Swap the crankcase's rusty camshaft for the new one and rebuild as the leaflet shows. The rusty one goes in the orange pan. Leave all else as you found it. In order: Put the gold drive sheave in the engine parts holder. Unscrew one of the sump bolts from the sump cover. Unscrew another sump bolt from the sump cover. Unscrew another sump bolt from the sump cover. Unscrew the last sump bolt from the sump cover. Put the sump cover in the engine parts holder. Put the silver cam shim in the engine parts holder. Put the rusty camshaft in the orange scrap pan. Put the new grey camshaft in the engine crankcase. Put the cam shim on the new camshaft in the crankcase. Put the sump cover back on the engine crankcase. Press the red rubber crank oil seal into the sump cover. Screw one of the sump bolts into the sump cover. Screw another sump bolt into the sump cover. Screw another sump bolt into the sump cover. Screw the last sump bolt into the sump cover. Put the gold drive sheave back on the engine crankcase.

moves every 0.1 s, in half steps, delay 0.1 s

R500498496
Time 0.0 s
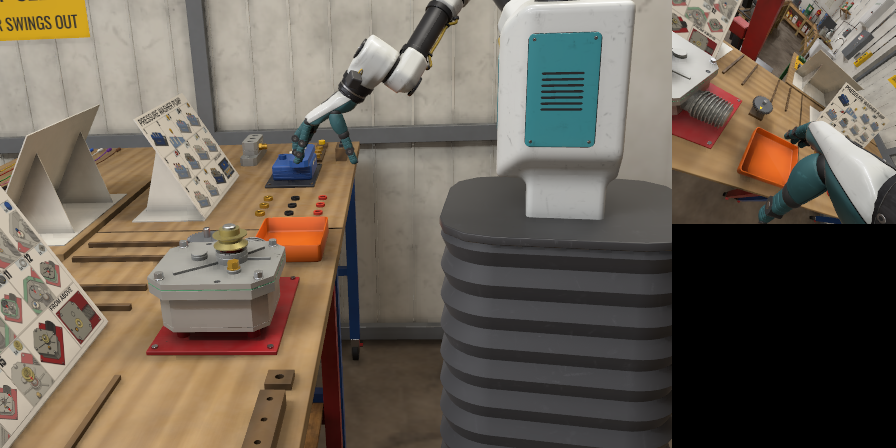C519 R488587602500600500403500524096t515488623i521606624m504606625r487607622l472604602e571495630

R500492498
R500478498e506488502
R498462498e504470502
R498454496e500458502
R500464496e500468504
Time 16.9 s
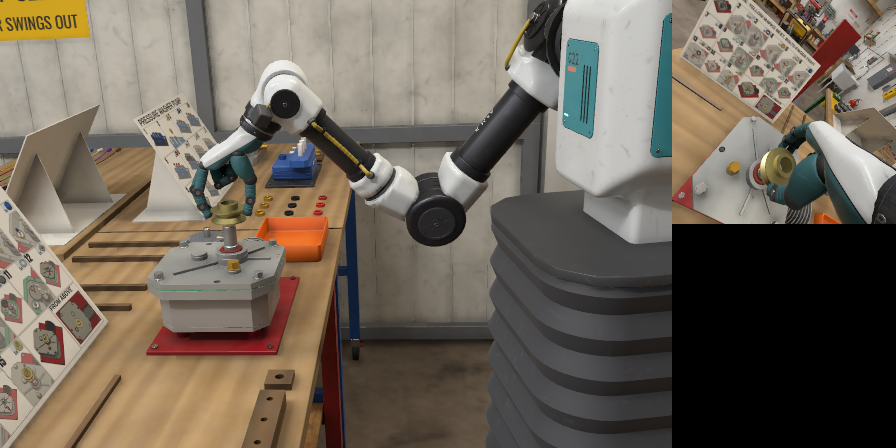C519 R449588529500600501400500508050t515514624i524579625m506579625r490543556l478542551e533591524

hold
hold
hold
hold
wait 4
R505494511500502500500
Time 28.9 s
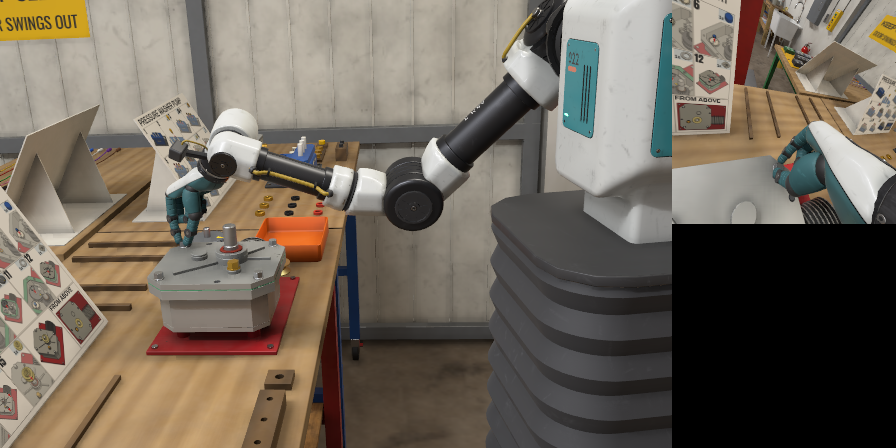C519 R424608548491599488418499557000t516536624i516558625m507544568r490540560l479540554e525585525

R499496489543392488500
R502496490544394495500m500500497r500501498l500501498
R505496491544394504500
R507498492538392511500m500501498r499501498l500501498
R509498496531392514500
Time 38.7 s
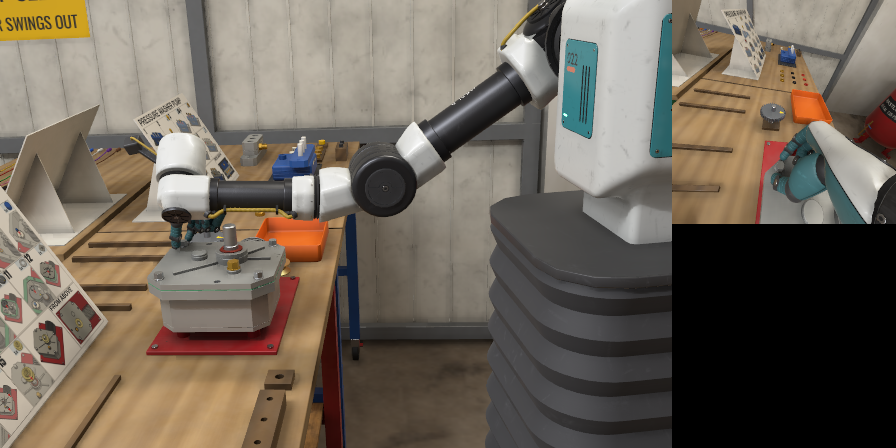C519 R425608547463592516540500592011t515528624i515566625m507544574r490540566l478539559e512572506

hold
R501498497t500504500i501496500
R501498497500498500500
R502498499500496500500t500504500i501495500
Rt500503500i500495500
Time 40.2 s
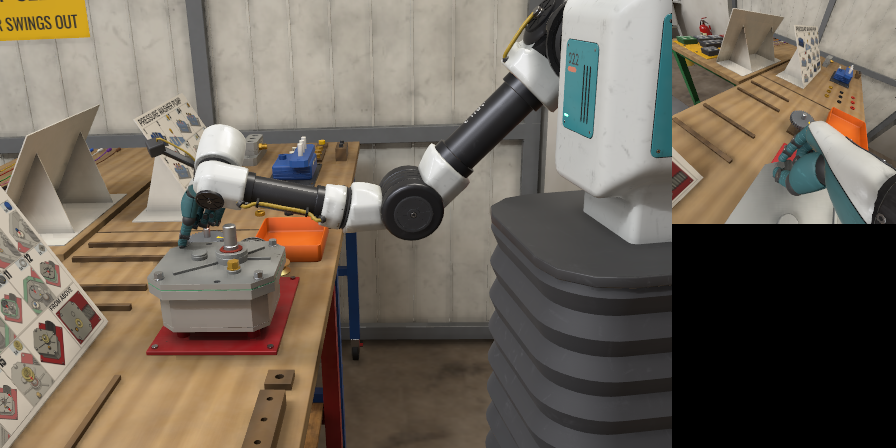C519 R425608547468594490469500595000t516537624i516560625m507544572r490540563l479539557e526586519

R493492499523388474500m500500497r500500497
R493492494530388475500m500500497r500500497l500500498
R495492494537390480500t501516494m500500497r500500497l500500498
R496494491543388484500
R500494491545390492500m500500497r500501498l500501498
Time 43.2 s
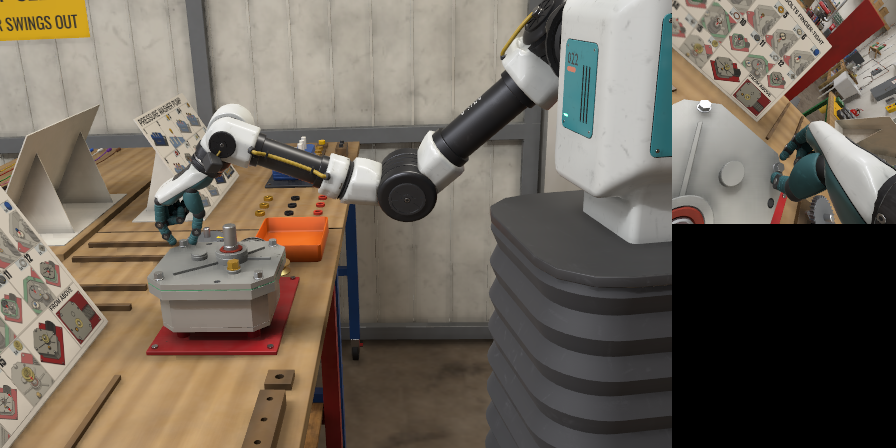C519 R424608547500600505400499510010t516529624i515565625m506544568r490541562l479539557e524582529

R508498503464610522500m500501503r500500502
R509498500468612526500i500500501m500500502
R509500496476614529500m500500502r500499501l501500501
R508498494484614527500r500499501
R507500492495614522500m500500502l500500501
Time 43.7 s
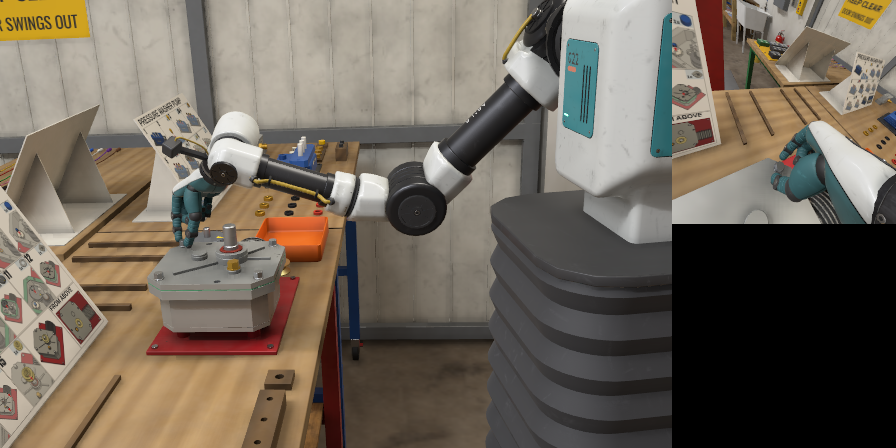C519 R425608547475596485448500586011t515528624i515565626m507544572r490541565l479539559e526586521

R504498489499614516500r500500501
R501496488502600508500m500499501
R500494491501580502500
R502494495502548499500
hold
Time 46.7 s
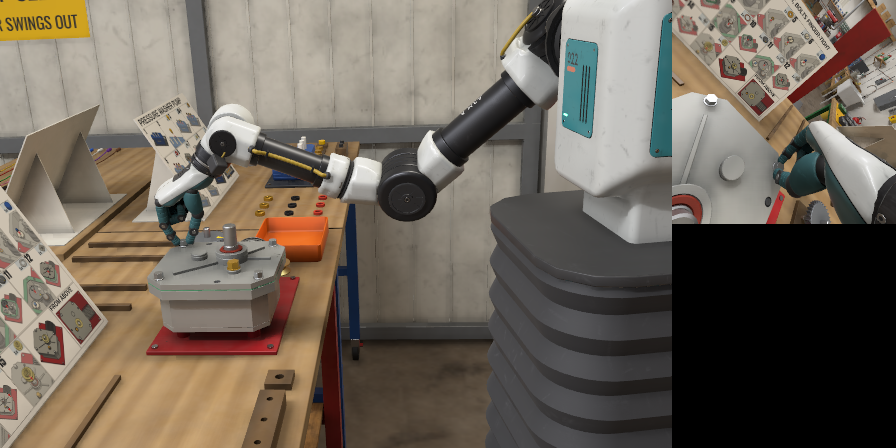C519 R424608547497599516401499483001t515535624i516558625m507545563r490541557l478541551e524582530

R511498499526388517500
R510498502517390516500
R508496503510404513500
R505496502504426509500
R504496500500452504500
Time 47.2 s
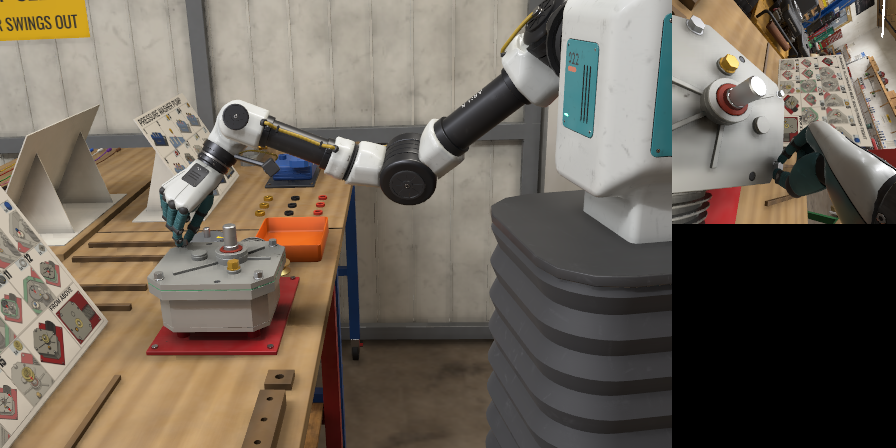C519 R425608547464592517459500409001t515535624i516558625m507545563r490543556l478542551e524576543

R504496500500474500500
R504496498500492500500
hold
hold
R502496499500498500500t501514495i502487495
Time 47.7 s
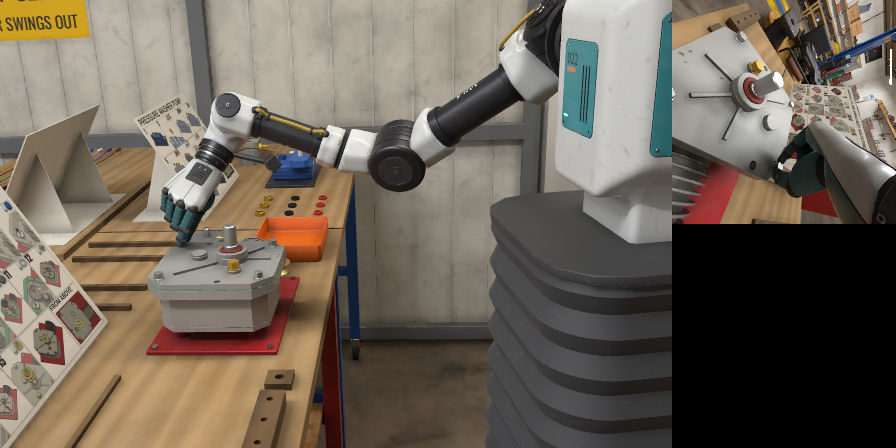C519 R425608547461591511474500404001t516535624i516557625m507545563r490543556l478542551e522573543

R502496499500500500500t501506498i501494498
R504496498500508500500t500499500i500501500
R503496496502522499500t500497500i500503500
R500496496500548496500t500496500i500504500
R499496494497574493500t500494500i499506500m500498503r500498503l501498502
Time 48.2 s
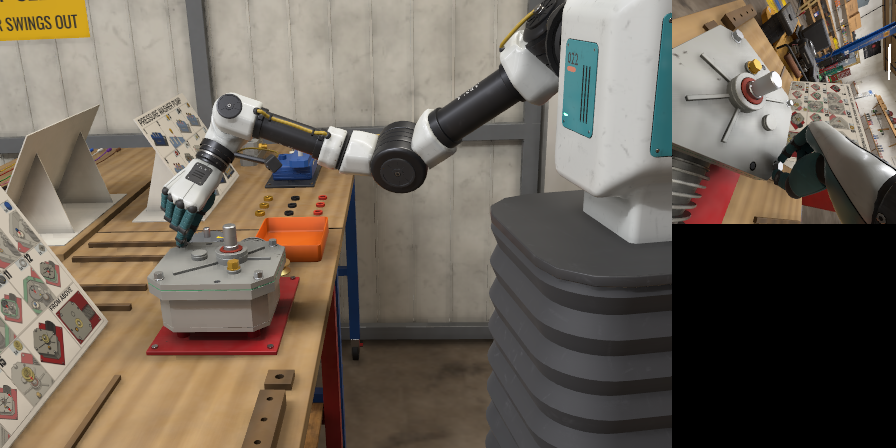C519 R425608547462591513468500405004t516533624i516560626m507545563r490543556l478542551e523574543

R497496493490594489500t500496500m500498505r500497504l500499503
R496494495484606485500m499499508r500498506l500498505
R495494498474612483500t499500500
R496494500467614487500m500500504
R497494504461614492500m500500502r500500502l501500502
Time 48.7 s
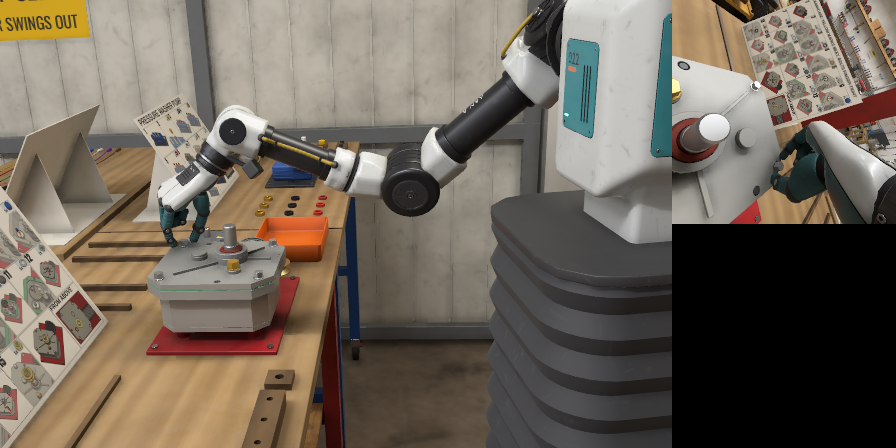C519 R424608547491597521407499462011t515528624i516566626m506543571r490540562l478539556e525582532

R501496506457614498500m500500502r500500502
R503496507456612505500r500500502l500500502
R507496506458610513500m500501502r500500502l500500502
R507496501464610522500
R508498498470612525500
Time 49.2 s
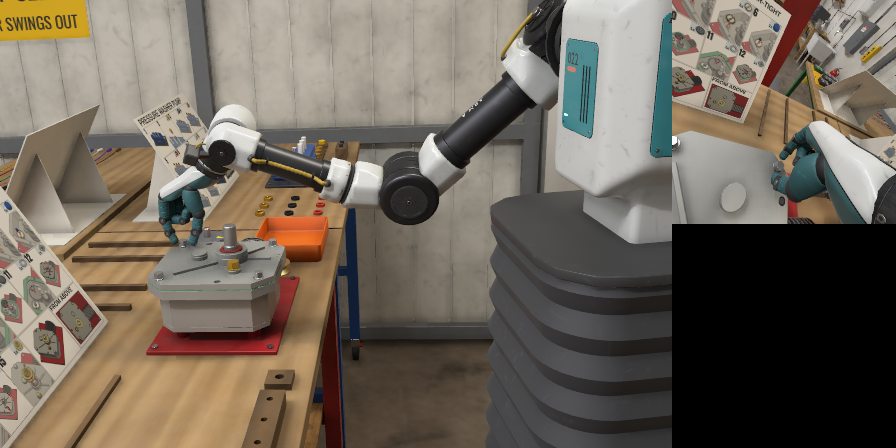C519 R424608548493599489415500553011t515528624i516566626m506543574r490540565l478539559e525584526

R509500496478612528500
R508500494484614527500
R507500492492614521500
R504496489499612516500
R501496488502598508500
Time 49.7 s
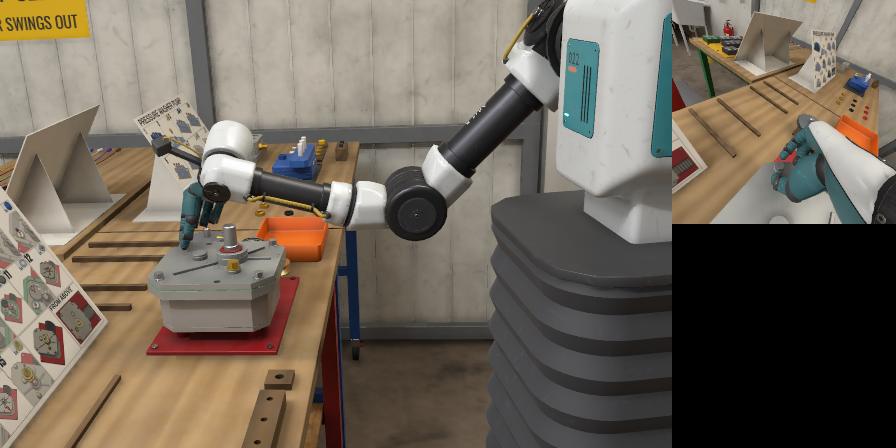C519 R425608547464593494484501599011t515528624i516566626m506544574r490540566l478539560e524585515

R500496491502580504500
R502494495502550499500
hold
hold
hold
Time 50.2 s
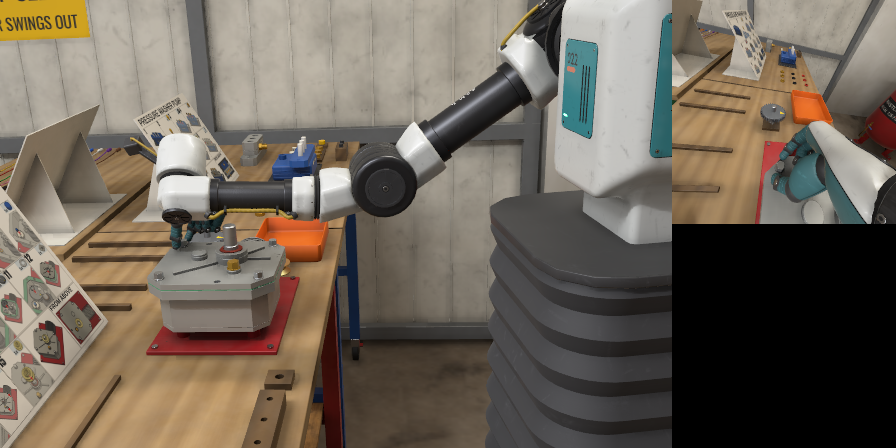C519 R424608547463592516539499592011t515528624i516566626m506544574r490540566l478539560e512572506

hold
Rt500504500i500495500
R501496497498498501500
R501496497498496501500t500504500i500494500
Rt500504500i500494500
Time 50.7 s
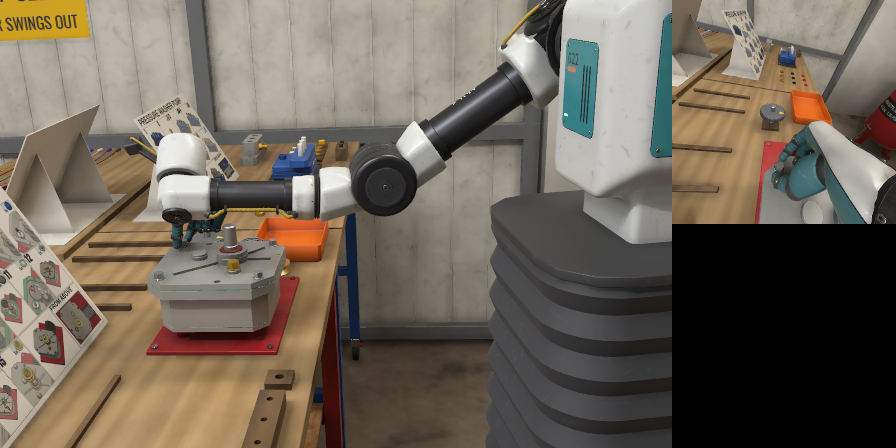C519 R425608547463592516539500592007t515531624i516563626m506544574r490540566l478539560e512572506

R502496499500496500500t500504500i500499499
R502498499500496500500t500504500i500500499
R504498498501492502500t500504500
R504496498501486502500t500503499i501493499
R503496501500464500500t501508497i502486496m500500497r500500498l501500498
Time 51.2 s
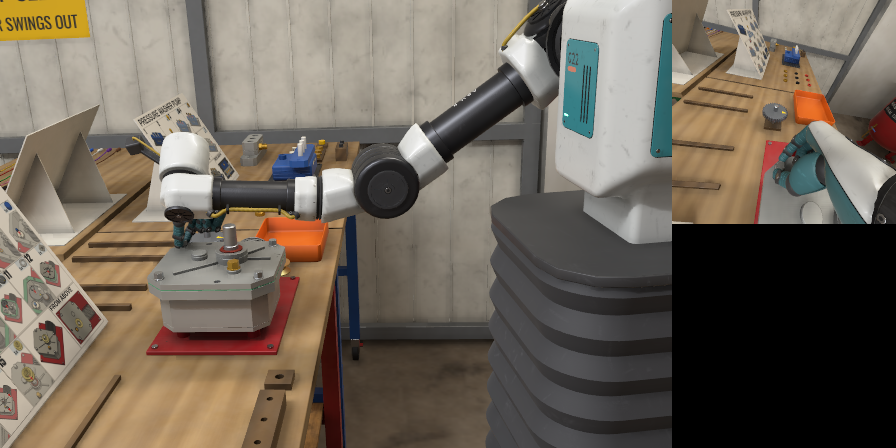C519 R425608547462591513534500594002t515536625i515562625m506544574r490540566l478539560e514575507

R504496503501436497500t501514494i503481493r500500497
R503496505501410493500t501515494i503481493m500500497r500500497l501500497
R501494506502390486500m500500497r500500497
R497494504508384479500m500500497r500500497l500500498
R494492501514384473500i503483494m500500497r500500497l500500498
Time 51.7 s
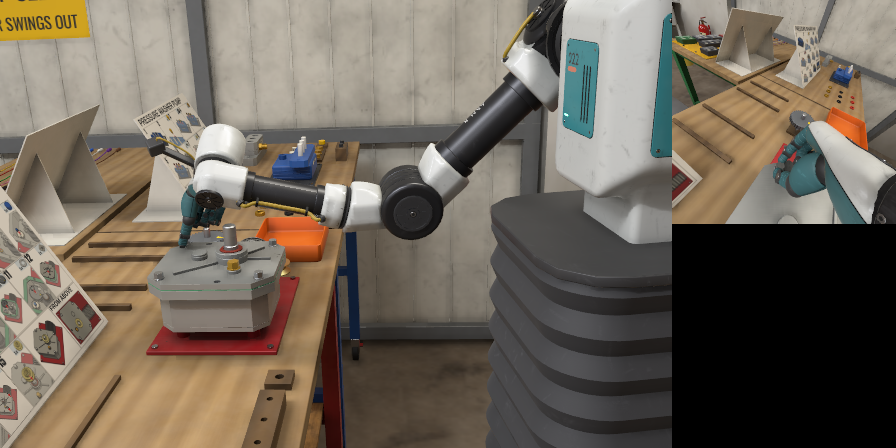C519 R425608548468594489469500595000t515536624i516559625m506544570r490540562l479539556e525586519

R494492496523388474500m500500497r500500497l500500498
R495494494530388475500
R497494493536388478500m500500497r500501497l500501498
R500494491541390485500
R502496490546390494500t503516495m500500497l500501498
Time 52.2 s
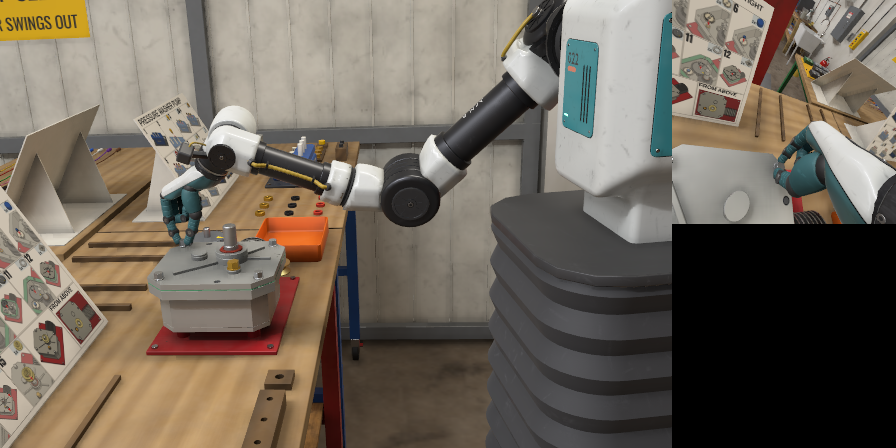C519 R424608547497600494408500539000t515536624i516558625m507544566r490540558l479540553e524583527

R505496491546386503500
R507496492542386509500i503484494m500501498r499501499l500501499
R511498495536384514500
R510498498526386518500
R509498500517390516500t502517494r500502499
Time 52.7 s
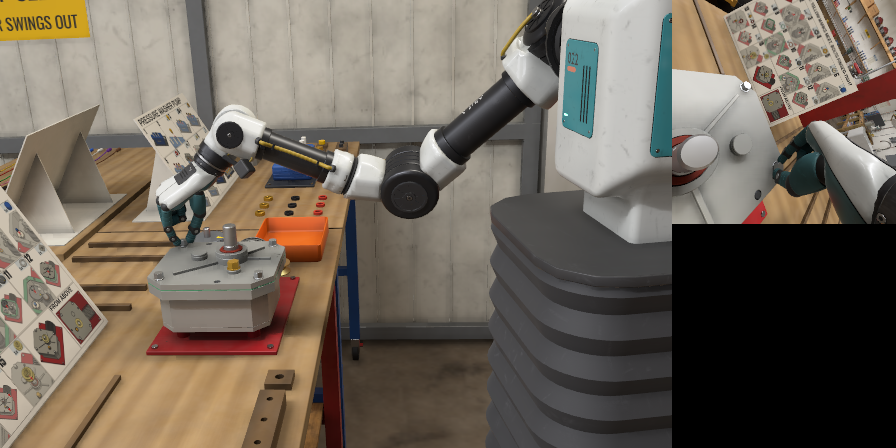C519 R424608547485596524415500448001t515535624i516558625m507545563r490542556l478541551e526582534

R508498503509404514500
R505498502503426507500
R504496500500452504500
R504496498500476500500
R504496498500492500500
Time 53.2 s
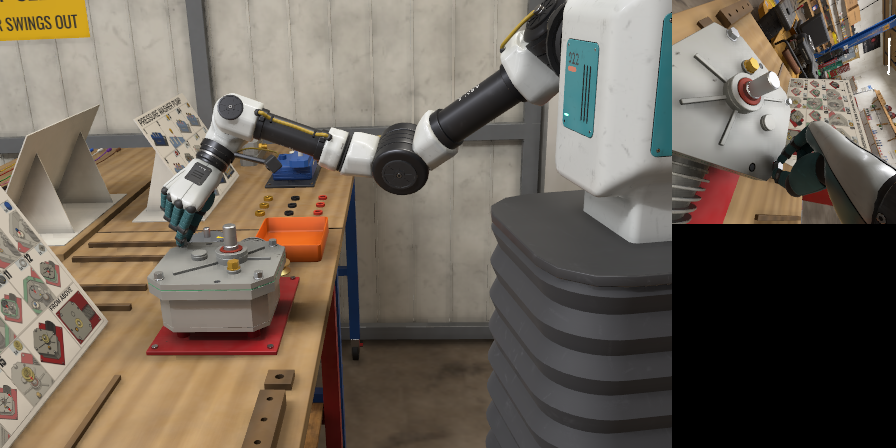C519 R425608547461591512470500405001t516535624i517558625m507545563r490543556l478542551e523574543

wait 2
Rt501510497i501491497
Rt500502500i500498500
R501496497500508500500t500498500i500502500
R501498497500520500500t500496500i500503500
R500498496498548496500t500494499i500506499m500500502r500499501l500499501
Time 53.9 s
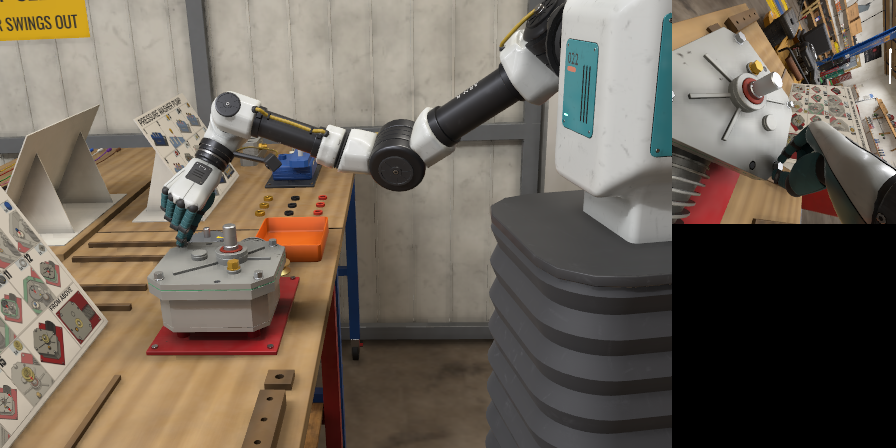C519 R424608547461591512470500404004t516533625i516559626m507545563r490543556l478542551e523574543

R499496494497574493500i499506500m500501504r500499502l500500503
R498494492491596486500t500497500i499504500m500499505r500498506l500499504
R496494495484608485500t499499500m500498507r500499504l501497504
R495494498474614483500r500499507l501498504
R494494501469614486500m500499504r500499505l501499504
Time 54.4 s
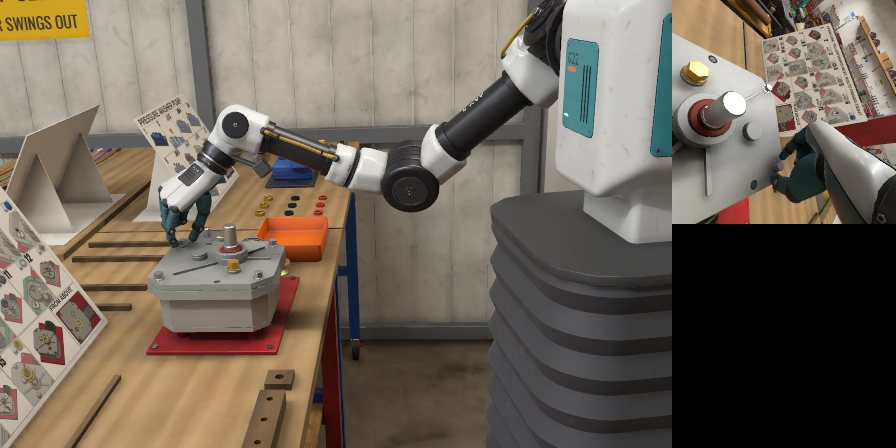C519 R424608547481595524422500438012t516528624i516566626m507544569r490541561l478540555e526581536

R495492504463614491500r500499503
R501494506457614498500m500500502r500500502
R505496506457610507500r500500501
R507496506458610513500
R507498501464610522500
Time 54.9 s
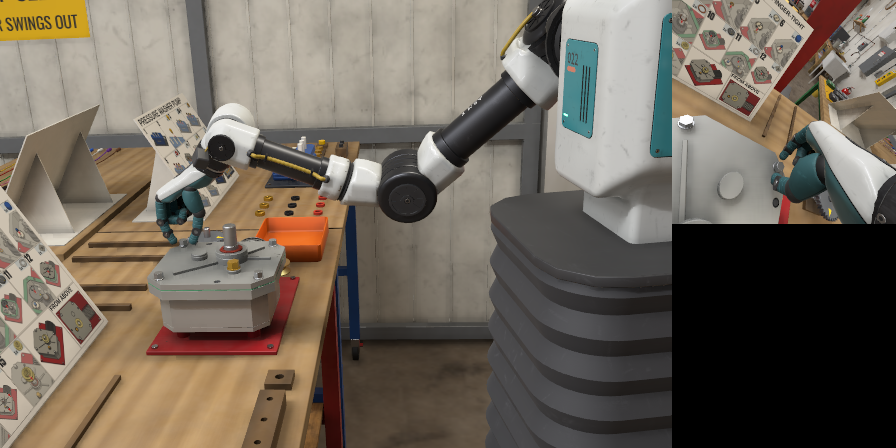C519 R424608548499600498404499528011t515528624i516566625m507543573r490540566l479539559e524583528

R509498500468612526500
R509500496478614528500
R508498494484614527500
R506498490492614521500
R504498489499612516500
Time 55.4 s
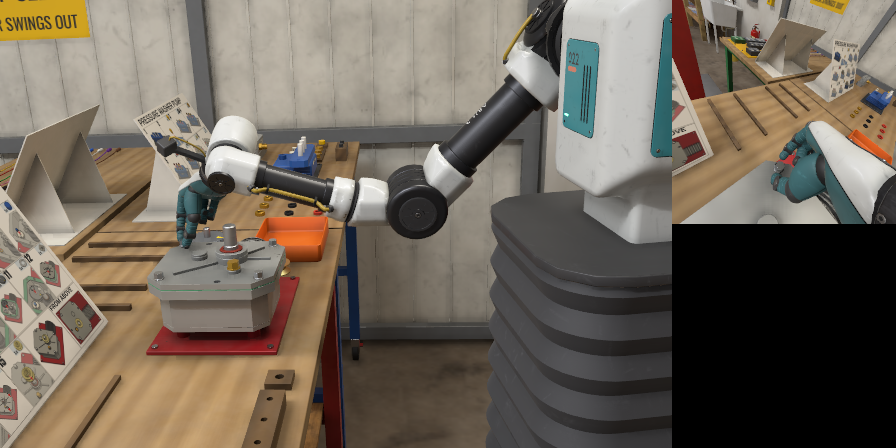C519 R425608547465593491475500597011t515528624i516566625m507543574r490540566l479539559e524585515

R501496488502598508500
R500496491501578502500
R502494495502548499500
R504494498
hold
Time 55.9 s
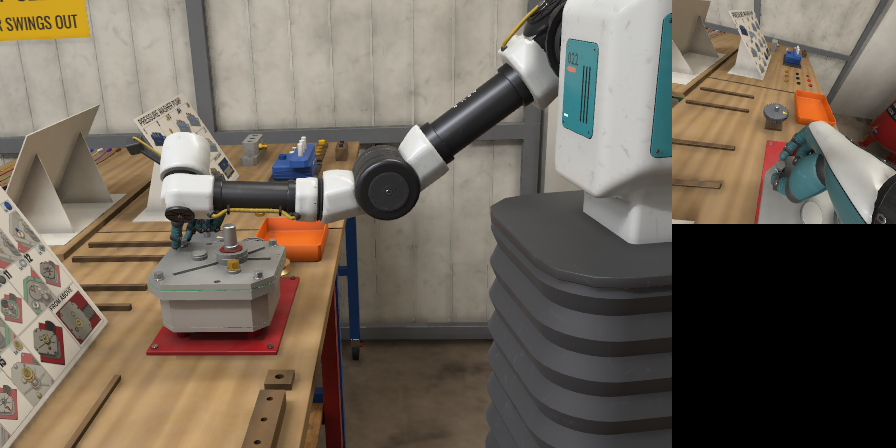C519 R424608547462591515538500593011t515528624i516566625m507543574r490540566l479539559e513573507

hold
hold
Rt500504500i500495500
R501498497498498501500
Ri500495500
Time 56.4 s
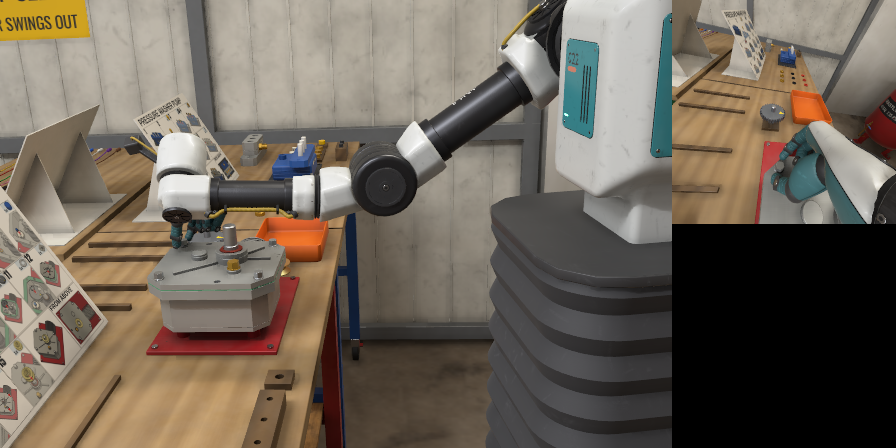C519 R425608547463592516539500592008t515530624i516563626m507543574r490540566l479539559e512572506

R504496498500496500500t500503500i500496500
Rt500503501i500499500
R504496498500496500500t500503500
R502496499500492500500t500504500i500500499
R502496499500484500500t500505500
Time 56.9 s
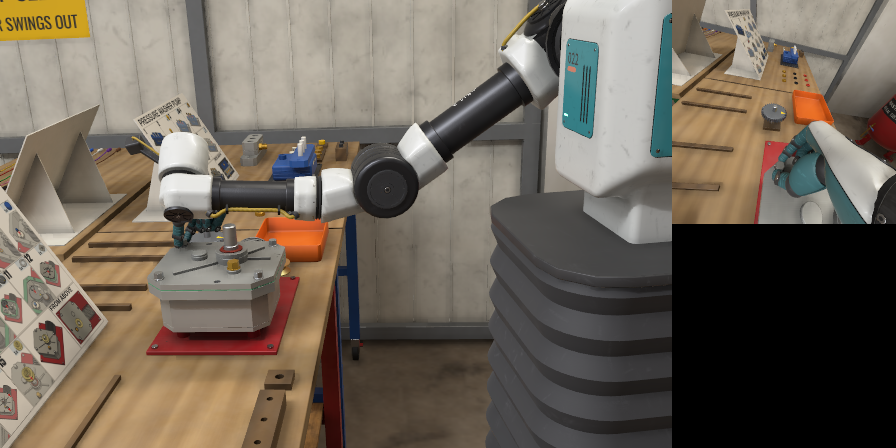C519 R425608547463592514536500593003t515535624i515561626m507543574r490540566l479539559e513574507

R503496501500462500500t500501500i500498500
R504496505500438500500t500505498i501491498r500500499
R503496507499410494500t501510496i503484495m500500497r500500497l500500498
R501494506502392486500t501516494i503481493l501500497
R497494504508384479500i503483494m500500497r500500497
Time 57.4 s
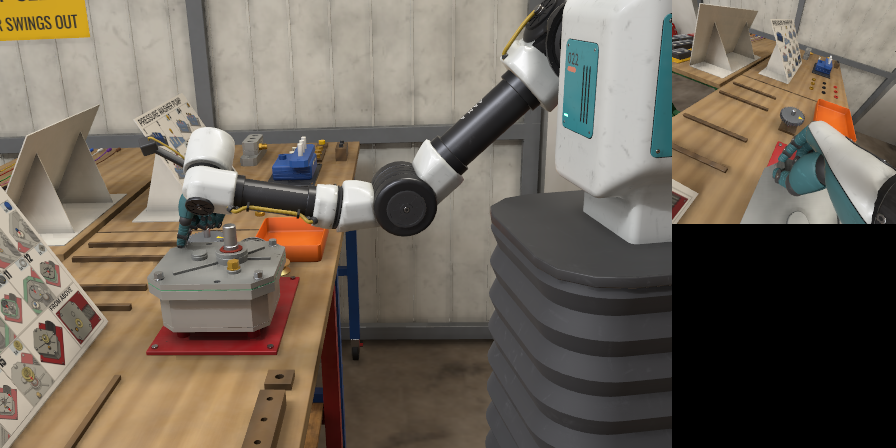C519 R425608547463593495489501599000t516536624i516559625m507544572r490540564l479539558e524585516

R496492500515384475500t501517494m500500497r500500497l501501497
R494492496523386474500m500500497r500500497
R495494494530388475500m500500497r500500497l500500498
R497494493536390478500m500500497r500500497l500500498
R498494492541390485500
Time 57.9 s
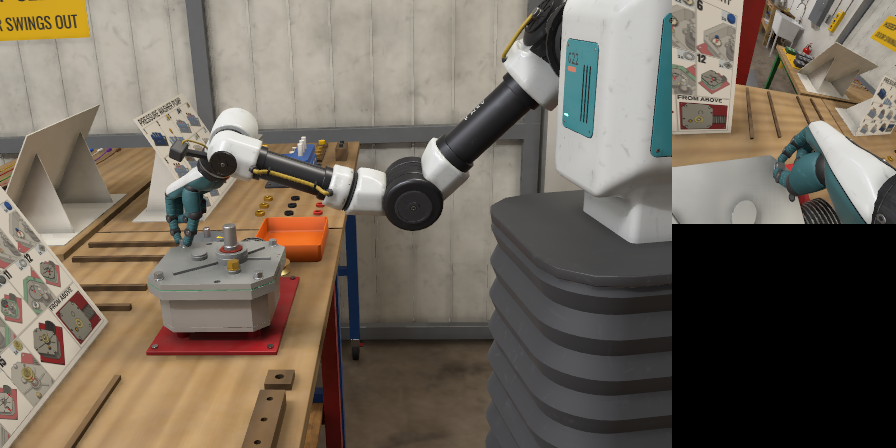C519 R424608547492599489417500556000t515537624i516559625m507544568r490540560l479540554e525584526

R502496490546390494500t503516494m500500497r500501498l500501498
R505496491546386503500
R507496492542384509500
R509498496534384515500m500501498r499501499l500501499
R510498498526386518500
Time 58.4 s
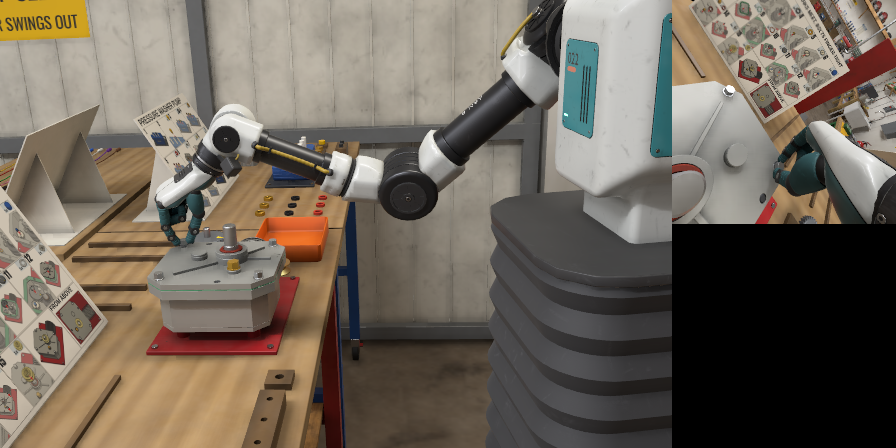C519 R424608547492597521406500465000t515536624i516559625m507544564r490541557l479540552e525582532

R509498500518392518500
R507498501509404514500t502517493r500501499
R505496502503426507500
R504496500500452504500
R504496498501476502500
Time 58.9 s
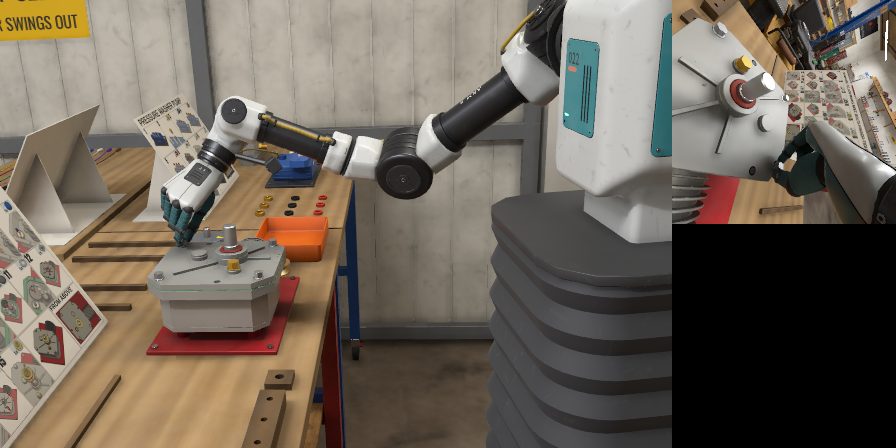C519 R425608547463592515463500407001t516536624i516558625m507545563r490542556l478541551e524575543

R503496496500492500500
hold
hold
R503496496500498500500t501515495i502487495
R503496496500500500500t500506498i501495498
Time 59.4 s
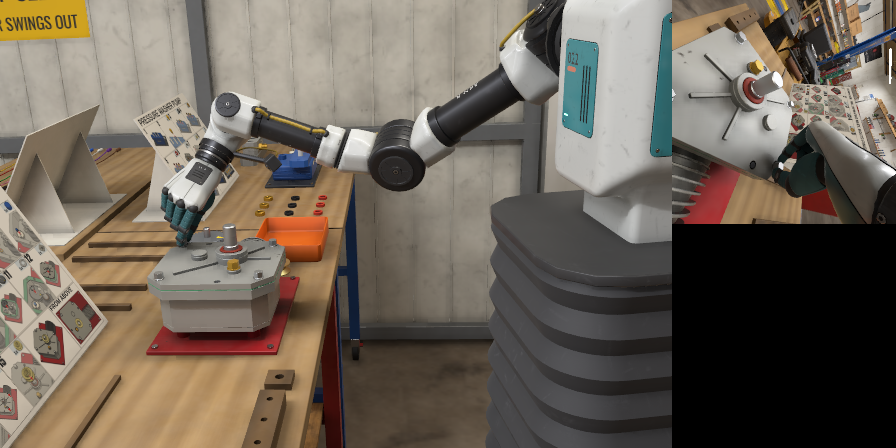C519 R425608547461591510473500404001t517536624i516558625m507545563r490542556l478541551e522573543

R503496496500508500500t500499500i500501500
R503496496500522500500t500498500i500503500
R500496496498548496500t500496500i499505500
R499496494497574493500t500495500i499505500m500499504r500500503l500500502
R497496493492594488500t499496500r500499504l500499503
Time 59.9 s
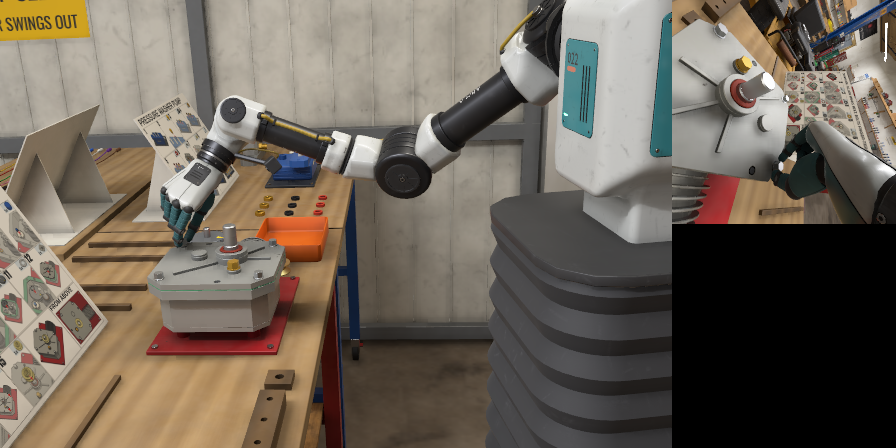C519 R424608547466592517454499411007t516532624i516562625m507545563r490542556l478541551e524576543

R496494495484606485500m499499508r500497504l501498506
R495494498474612483500r500499505
R495492503469612486500m500501504r500500504l500500503
R496494506462614489500m500500502r500501503l500500502
R500496509456614496500m500500502r500500502l500500502
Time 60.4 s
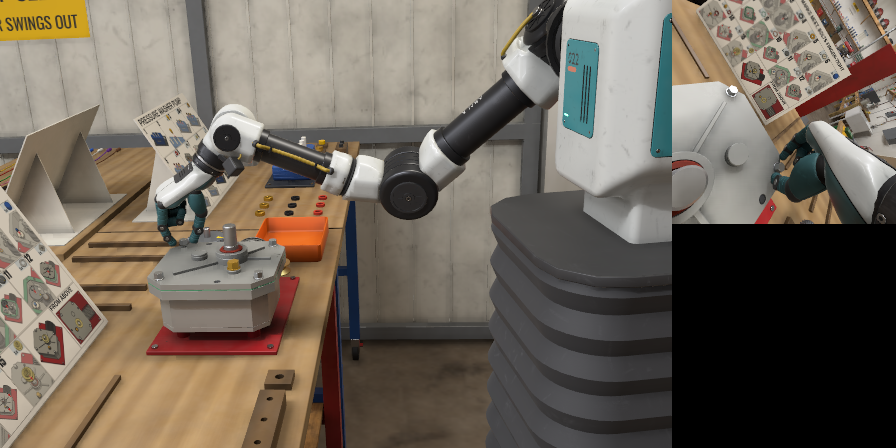C519 R424608547498599512400499490011t516529624i515565625m506544572r490541564l478540558e524582530

R503496507457612507500m500500502r500500502
R507496506459610515500m500500502
R509496500464610522500
R509498500470612525500
R509498496477612526500
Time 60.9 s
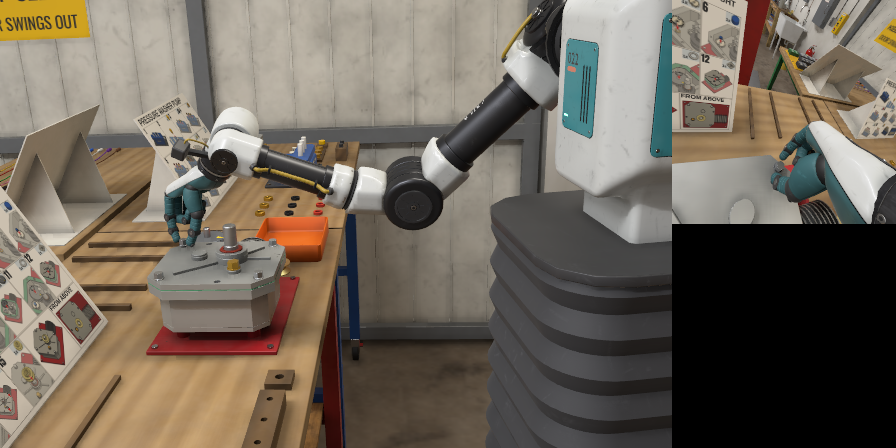C519 R424607548486598485427500568010t516529624i515565625m506543574r490541566l478539559e525585526

R508500494486612527500
R507500492492612521500
R504498489499612516500
R502494490502598508500
R500494491501580502500
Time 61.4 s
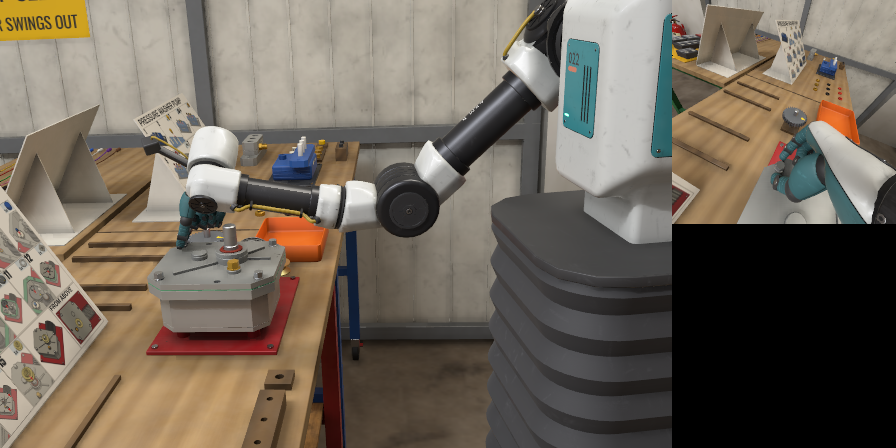C519 R425608547460592504511501599010t516528624i515565625m506543574r490541566l478539559e521583512

R502494495502550499500
hold
hold
hold
hold
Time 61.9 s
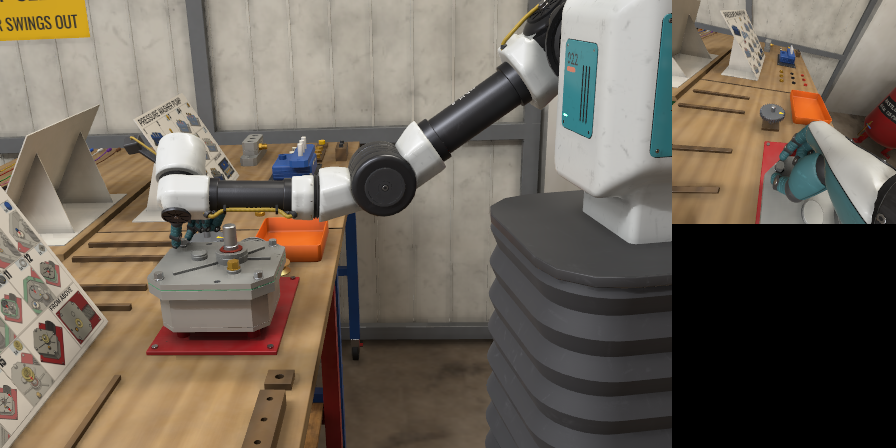C519 R425607547463591516540500592010t516528624i515565625m506543574r490541566l478539559e512572506

Rt499504500i500496500
R501498497498498501500
R502498499498496501500t500504500i500495500
R503496501500496500500t500504500i500497500
R504496498500496500500t500504500i500501500
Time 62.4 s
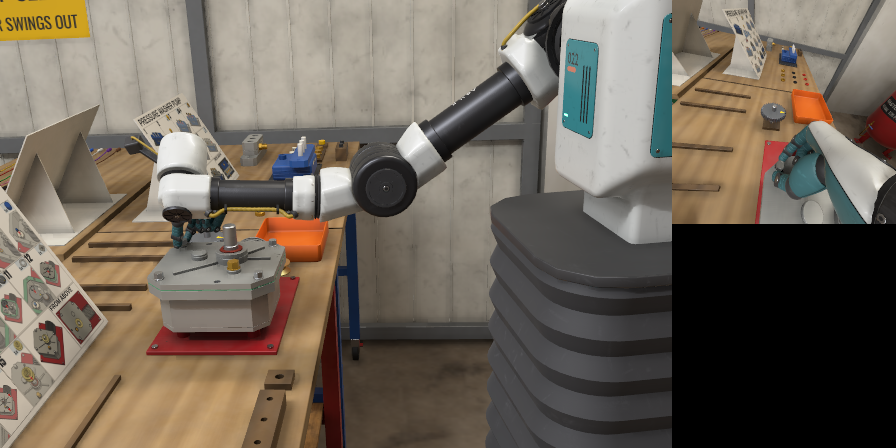C519 R425608547463592515538501592004t515533624i515561626m506543574r490541566l478539559e512573507

R503496496500496500500t500504500i500501500
R503496496500492500500t500504500
R502496499500484500500t500504498i501493498m500500499
R504496503500462500500t501509496i502486495m500500497r500500497l501500498
R504496505500438500500t501514494i503481493
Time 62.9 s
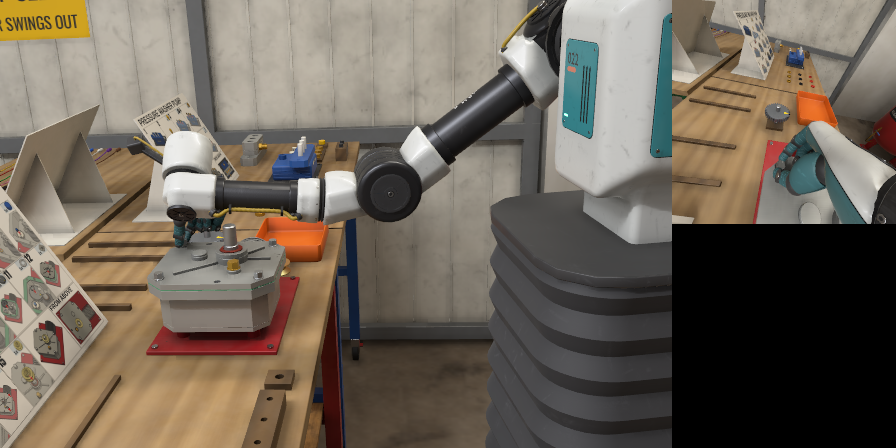C519 R424608547462592510526501597000t515537624i516561625m506544573r490541565l479539559e516577508

R503494505501410493500i503483494m500500497r500500497l501500497
R501494506502392486500m500500497r500500497
R497494504508382479500t502515495m500500497l501500498
R495492503515384475500m500500497r500500497l500500498
R495492498523386474500m500500497l500500498
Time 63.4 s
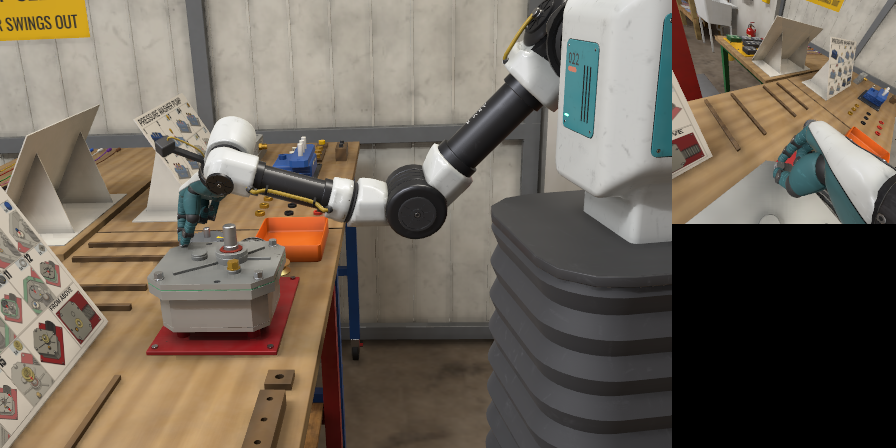C519 R425608547474596486451500587000t515537624i516559625m507544569r490540561l479539555e525586519

R493492494530388475500m500500497r500501497l500500498
R496494491537390480500
R498494490542390487500i502485495m500500497r500501498l500501498
R502496490546388494500
R505496491545388501500
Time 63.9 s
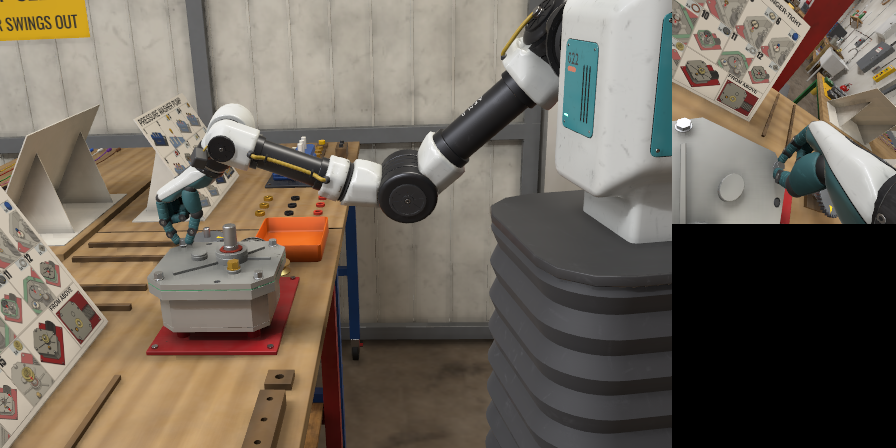C519 R424608547500600504401499512000t515536624i516559625m507544564r490541557l479540552e524582528

R507498492542386509500m500501499r499501499l500501499
R509498496534384515500
R510498498526386518500
R509498500518390518500
R507498501509402514500
